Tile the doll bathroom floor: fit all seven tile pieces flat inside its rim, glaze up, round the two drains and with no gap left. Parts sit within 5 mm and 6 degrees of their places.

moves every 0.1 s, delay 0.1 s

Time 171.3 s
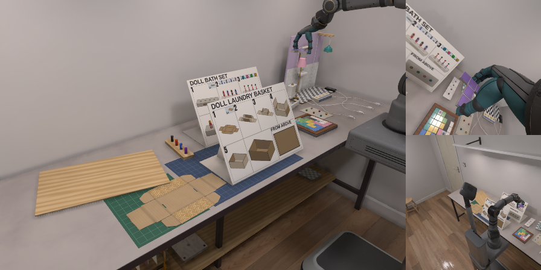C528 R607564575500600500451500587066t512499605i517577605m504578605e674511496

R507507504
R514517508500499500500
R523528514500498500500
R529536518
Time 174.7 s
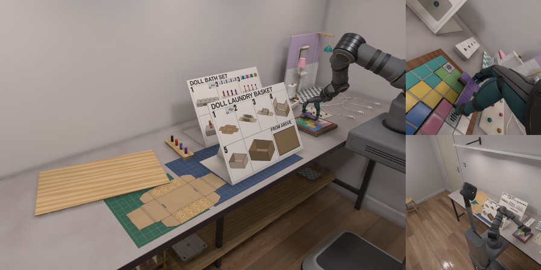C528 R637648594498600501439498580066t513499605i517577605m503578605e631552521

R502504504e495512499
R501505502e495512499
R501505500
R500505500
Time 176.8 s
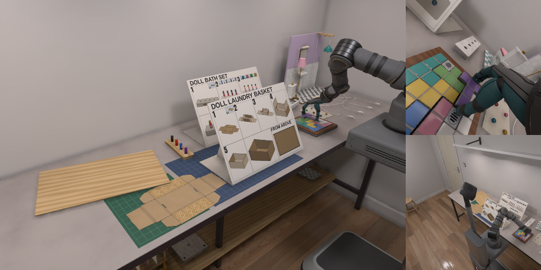C528 R637651596494600497439499579066t512499604i518577606m504578605e631557524

hold
hold
Rt500507501i500495501m500498500
R501500501t501500500i499500500m500499500
R501499501t500499500i500501500m500501500
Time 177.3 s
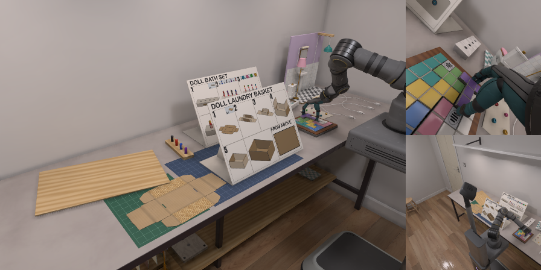C528 R637651595494600497439499579067t512498604i518577606m504578606e630557524

R501498500t500498500i500502500m500502500
R500498500t500498500i500502500m500503500
Rt500498500i500503500m500503500
Rt500497500i500505500m500505500
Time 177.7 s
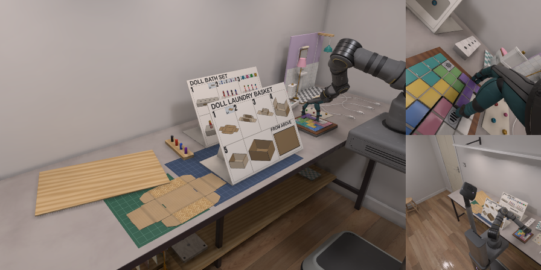C528 R637651595494600497439499579072t512496604i518580606m504580606e630556524

Rt500498500
hold
hold
R501496501
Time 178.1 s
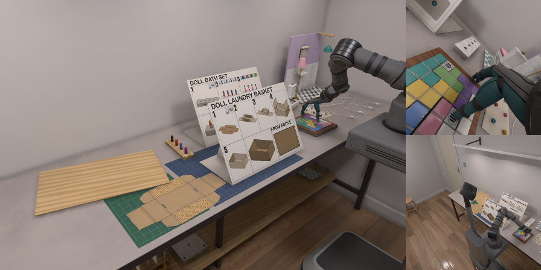C528 R637651596494600497439499579079t512493604i518585606m504585606e630556524

R501492501
R501484500500500499500
R502476498
R504465494501500498500
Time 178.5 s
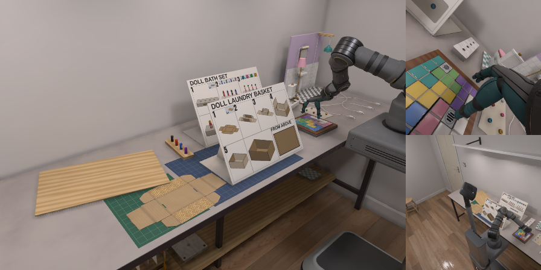C528 R638647596495600497439499579079t512493604i518585606m504585606e631555523

R508458489501500498500e505468479
R512452484501500498500e508462473
R515451481501500498500e511462470
R515456481501500498500e510467471
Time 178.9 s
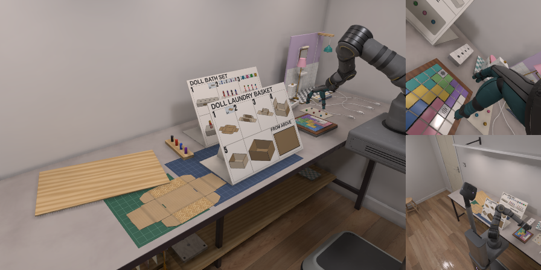C528 R642629591497600499439499579079t512493604i518585606m504585606e633541513

R512465484501500498500e509474475
R508476489
R505485494
R503492497
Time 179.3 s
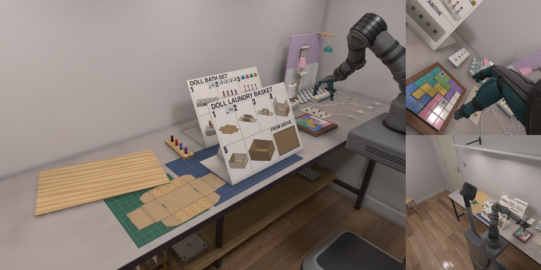C528 R645619586499600501439499579079t512493604i518585606m504585606e636533506

hold
hold
hold
hold
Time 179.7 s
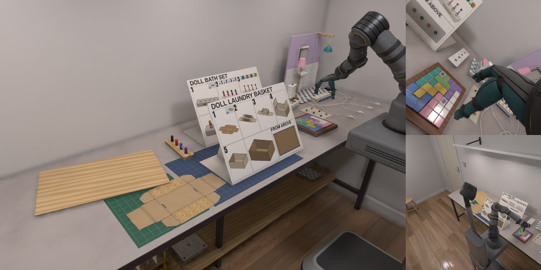C528 R645618585499600500439499579079t512493604i518585606m504585606e636533505

hold
hold
hold
hold
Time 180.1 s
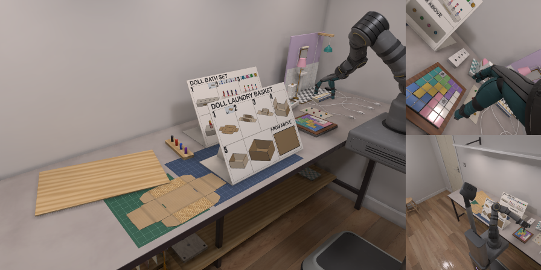C528 R645618585499600500439499579079t512493604i518585606m504585606e636533505

hold
hold
hold
hold
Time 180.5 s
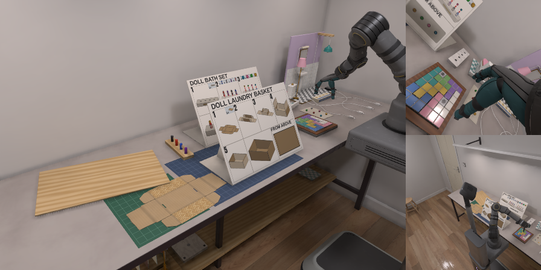C528 R645618585499600500439499579079t512493604i518585606m504585606e636533505

done
